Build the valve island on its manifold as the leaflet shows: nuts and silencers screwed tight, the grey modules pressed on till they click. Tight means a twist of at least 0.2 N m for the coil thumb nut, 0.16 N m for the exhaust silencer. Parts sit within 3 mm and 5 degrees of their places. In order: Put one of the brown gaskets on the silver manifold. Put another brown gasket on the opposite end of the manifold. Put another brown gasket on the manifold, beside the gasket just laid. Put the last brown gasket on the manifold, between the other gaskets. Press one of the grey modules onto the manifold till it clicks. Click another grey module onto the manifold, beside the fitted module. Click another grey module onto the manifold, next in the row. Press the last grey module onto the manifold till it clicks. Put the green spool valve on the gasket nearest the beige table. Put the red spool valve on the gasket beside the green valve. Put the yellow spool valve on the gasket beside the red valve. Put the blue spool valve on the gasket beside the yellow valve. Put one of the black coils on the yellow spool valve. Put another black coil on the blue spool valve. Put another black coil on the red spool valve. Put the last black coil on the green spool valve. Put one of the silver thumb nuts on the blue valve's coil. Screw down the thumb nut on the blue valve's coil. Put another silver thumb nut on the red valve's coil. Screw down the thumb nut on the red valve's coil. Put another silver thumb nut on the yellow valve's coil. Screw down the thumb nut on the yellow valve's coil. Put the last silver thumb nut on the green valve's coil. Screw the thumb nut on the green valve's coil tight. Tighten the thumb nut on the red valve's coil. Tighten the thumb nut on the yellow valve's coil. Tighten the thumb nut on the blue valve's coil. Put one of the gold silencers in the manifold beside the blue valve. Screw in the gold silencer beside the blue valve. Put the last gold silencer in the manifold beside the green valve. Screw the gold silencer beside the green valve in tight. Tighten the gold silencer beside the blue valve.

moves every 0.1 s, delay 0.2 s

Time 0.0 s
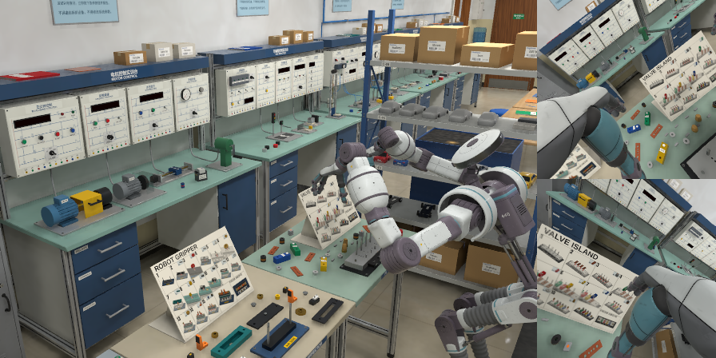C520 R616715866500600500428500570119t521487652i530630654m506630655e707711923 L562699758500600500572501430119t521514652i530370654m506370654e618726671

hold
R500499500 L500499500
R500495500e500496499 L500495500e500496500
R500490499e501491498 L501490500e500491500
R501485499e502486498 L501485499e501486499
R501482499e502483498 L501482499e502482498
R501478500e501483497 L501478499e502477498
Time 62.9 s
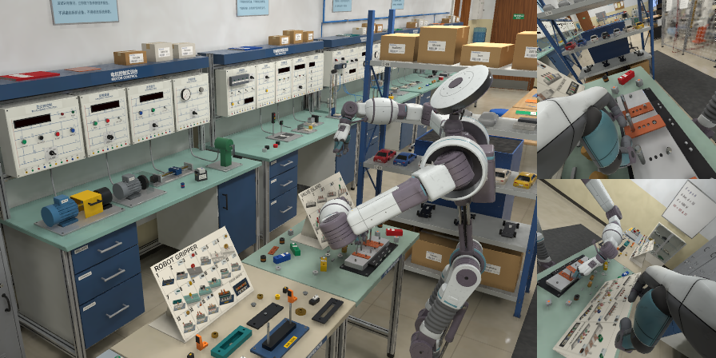C520 R590695890500600500446500416022t524529633i525588635m509554592e712644910 L608779804522596481447496415011t524464634i526423636m509444578e560707684

L500504500
L500504500
L501503499
L501503499
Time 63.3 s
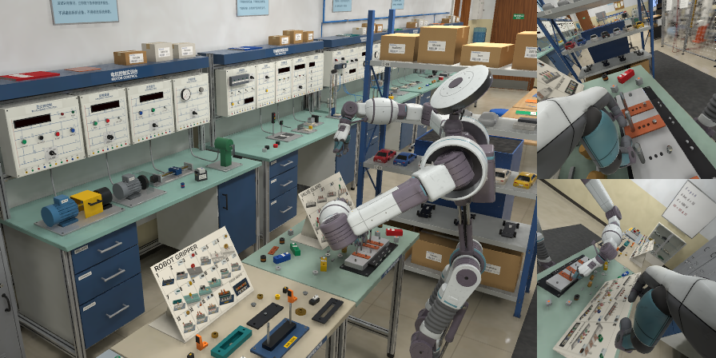C520 R590695890500600500446500416022t524529633i525588635m509554592e712644910 L608781804522596481447496415011t524464634i526423636m509444578e561708684

L500503500t501492497i501507497m500500501
L500503500
L500500500t501491497i501508497
Lt502490496
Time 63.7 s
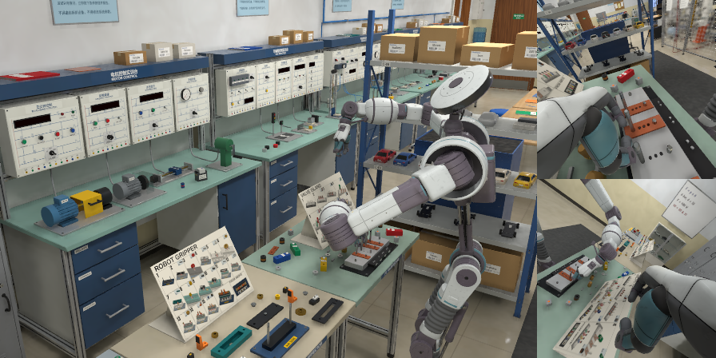C520 R590695890500600500446500416022t524529633i525588635m509554592e712644910 L608782804523596481447496415011t524465634i526423635m509444578e561708684

hold
hold
hold
hold
Lt501492497i501507497
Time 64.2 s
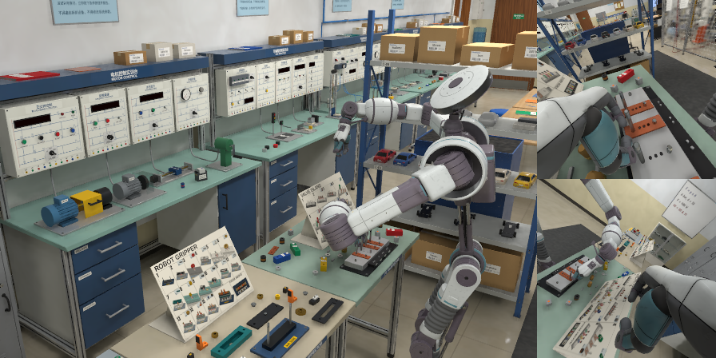C520 R590695890500600500446500416022t524529633i525588635m509554592e712644910 L608782804522596481447496415011t524465634i526423636m509444579e561708684

Lt500497499i500503499
Lt500501500i500499500
hold
Lt500501500i500498500
Lt500502500
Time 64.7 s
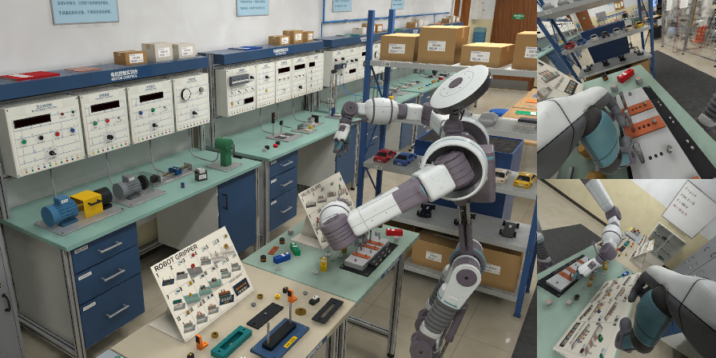C520 R590695890500600500446500416022t524529633i525588635m509554592e712644910 L608782804522596481447496415011t524465634i526423636m509444579e561708684

Lt500503500i499496500
Lt500506500i499491500m500501503
Lt500506500i498488500m500501507
Lt500503500i499489500m500500507
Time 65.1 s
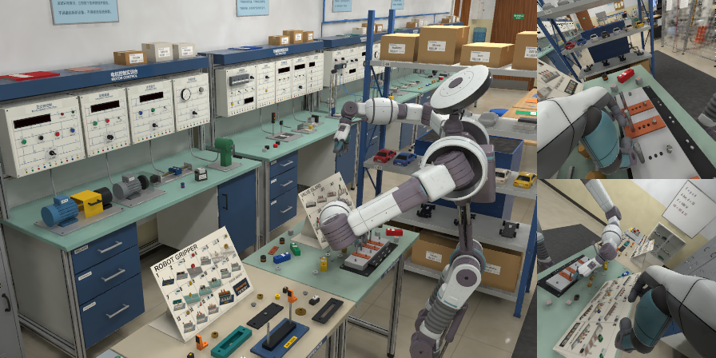C520 R590695890500600500446500416022t524529633i525588635m509554592e712644910 L608782804522596481447496415017t524469634i526419635m509444580e561708684

Li499492500m500500508
Lt500499499m500501506
Lm500501505
L501499500m500501503
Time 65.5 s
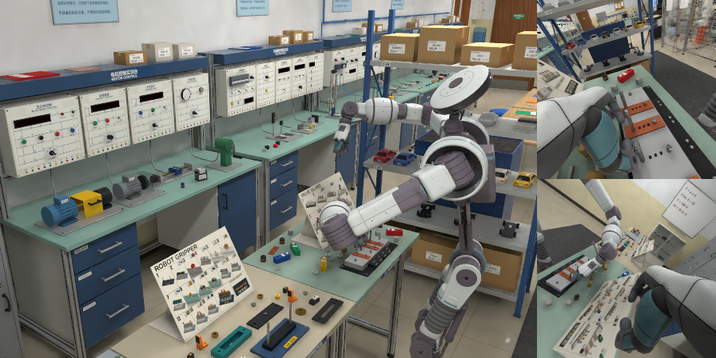C520 R590695890500600500446500416022t524529633i525588635m509554592e712644910 L608781804523596481447496415023t524472634i525411634m509445588e561708684

L501496500i499498502m500500502
L500493500
L499489500i500502501
L493482500i500504500
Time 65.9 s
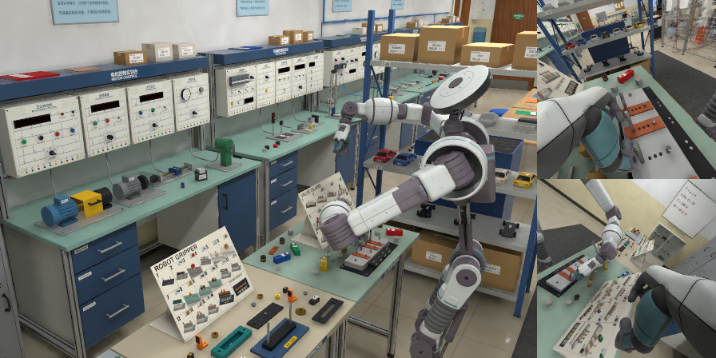C520 R590695890500600500446500416022t524529633i525588635m509554592e712644910 L608780804522596481447496415023t524471633i524408635m509446593e561708684

L485476499500499500500i500500499
L471472495500497500500t500501500i500501499
L459472490500494500500
L447479485500490500500e495480472
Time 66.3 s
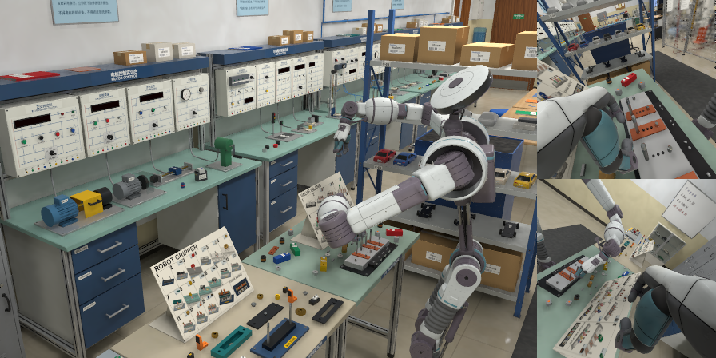C520 R590695890500600500446500416022t524529633i525588635m509554592e712644910 L604772803522596482448496415023t524471633i525410635m509446593e559705683

L440488481500487500500e497483468
L437497479501485500500e501488467
L437502478501484501500
L437502478500484501500
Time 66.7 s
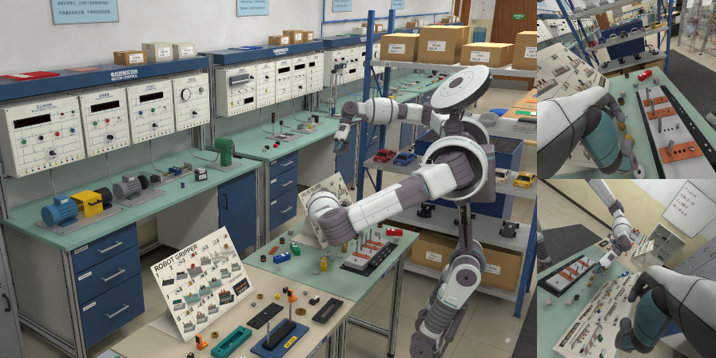C520 R590696890500600500446500416022t524529633i525588635m509554592e712644910 L578765796525596487464496407023t524472633i525411635m509446593e557696668

L437504478500484501500
L438505478500485501500e503493479
L437504478500484502500e502492482
L437503480500483502500e502493485
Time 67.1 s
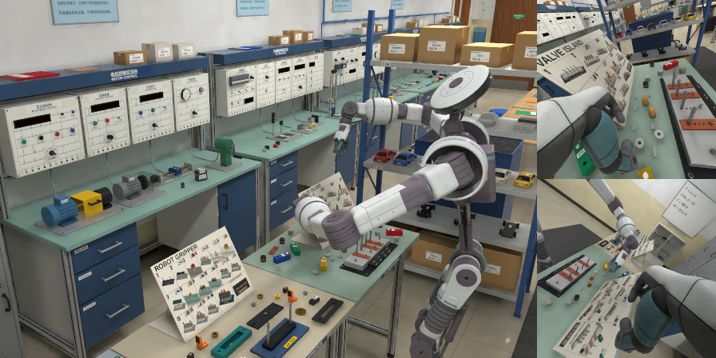C520 R590695890500600500446500416022t524529633i525588635m509554592e712644910 L555766788527596492484497401023t524472633i525411635m509446593e559694660

L437503483500480502500e502495489
L441501490500477502500e501495493
L446499498500474503500e499494497
L454498506500473503500e497493501
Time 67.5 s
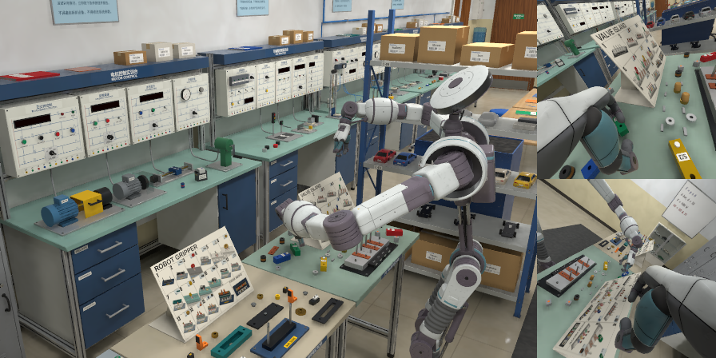C520 R590695890500600500446500416022t524529633i525588635m509554592e712644910 L526767780527596501515497401023t524472633i525411635m509446593e560691654

L461497512500473503500e496493505
L468497517500473503500e495494509
L471497519500472503500e495496512
L474501520500472503500
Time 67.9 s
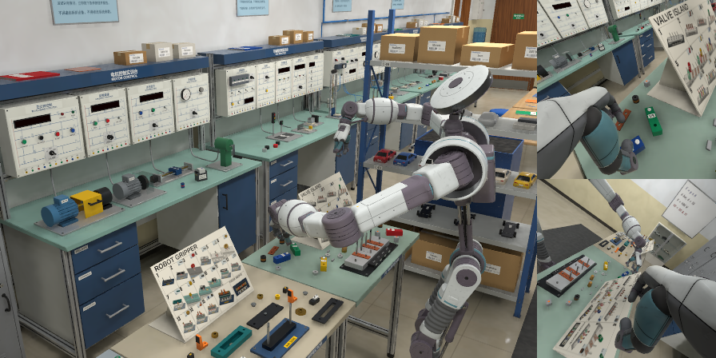C520 R590695890500600500446500416022t524529633i525588635m509554592e712644910 L510766784523597509547497412023t524472633i525411635m509446593e559689655

L476506519500473503500
L481517516499474503500
L486527513499475503500
L493535508499480503500e506525518
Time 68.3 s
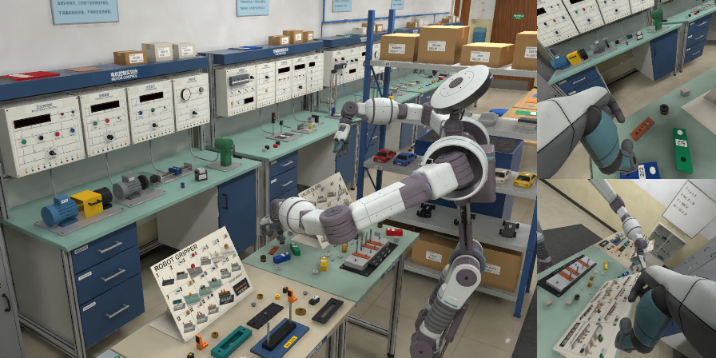C520 R590695890500600500446500416022t524529633i525588635m509554592e712644910 L499767791516597517577498437023t524472633i525411635m509446593e557690661

L498537504499486503500e507524514
L501532502499490502500e507520510
L502525501500493501500e506516508
L502514502
